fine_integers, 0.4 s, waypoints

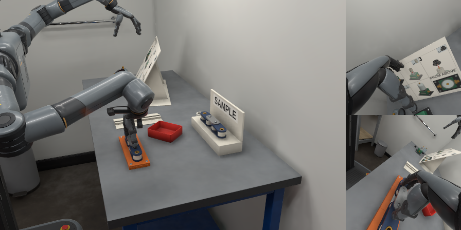R 457 -314 58, 0 2 -100, 5 100 2, 77, tips 17 1 124, 28 94 125, 6 94 125, -14 43 56. L 591 282 321, 1 0 -100, -100 0 -1, 96, tips 17 13 122, 29 -106 123, 6 -107 125, -18 -107 121. Base. Camera 273 -1265 560, 31 86 -40, 94 -34 -2
45663,-31440,5752,822,31398,282,7660,1730,92,12396,2788,9394,12474,560,9410,12453,-1357,4298,5635,59125,28237,32137,-22166,22176,-120,9600,1687,1264,12196,2906,-10599,12348,560,-10691,12459,-1799,-10702,12099,0,0,0

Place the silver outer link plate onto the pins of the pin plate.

45651,-31537,5510,824,31407,402,8649,1728,-420,12397,2789,9751,12474,560,9766,12453,-1349,4307,5637,59162,28157,32151,-22159,22171,-121,9600,1684,1264,12196,2906,-10598,12349,560,-10691,12459,-1799,-10702,12099,6,-4,-5
